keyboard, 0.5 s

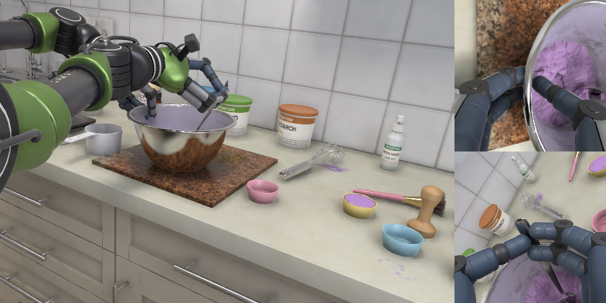R 6 131 719, 86 36 37, 12 57 -81, 0, tips 0 -8 129, 12 8 131, -12 4 128. L -159 212 825, 54 82 20, 76 -37 -53, 0, tips 0 11 145, 12 -4 145, -12 -6 145. Camera 318, 3 33 94, 100 -10 0

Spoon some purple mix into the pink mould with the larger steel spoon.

R> d8 f4 s9 k3 e13 j5
